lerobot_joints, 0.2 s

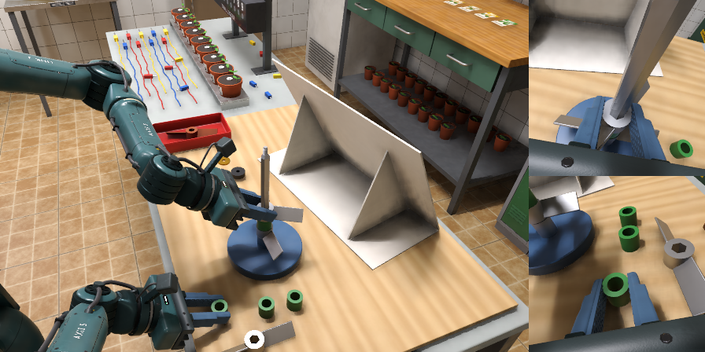R joints 71 8 -125 95 -5 -68 -63, 475 52 31, 81 30 -50, 34 -94 0, 26. L joints 55 39 -79 106 6 -82 -91, 564 194 129, 78 24 -57, 30 -95 0, 29. Torso joints 504. Camera 525 -356 656, 5 77 -63, 100 -6 0
{"right_j1.pos": 71.0, "right_j2.pos": 7.9, "right_j3.pos": -125.1, "right_j4.pos": 95.4, "right_j5.pos": -4.6, "right_j6.pos": -67.5, "right_j7.pos": -63.4, "right_grip.pos": 23, "left_j1.pos": 54.9, "left_j2.pos": 38.5, "left_j3.pos": -78.7, "left_j4.pos": 105.7, "left_j5.pos": 5.6, "left_j6.pos": -81.9, "left_j7.pos": -91.0, "left_grip.pos": 26, "t1.pos": 504.0}

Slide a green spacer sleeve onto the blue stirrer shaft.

{"right_j1.pos": 70.9, "right_j2.pos": 7.9, "right_j3.pos": -125.1, "right_j4.pos": 95.4, "right_j5.pos": -4.6, "right_j6.pos": -67.5, "right_j7.pos": -63.3, "right_grip.pos": 0, "left_j1.pos": 54.9, "left_j2.pos": 38.5, "left_j3.pos": -78.8, "left_j4.pos": 105.7, "left_j5.pos": 5.6, "left_j6.pos": -81.6, "left_j7.pos": -91.1, "left_grip.pos": 0, "t1.pos": 504.0}
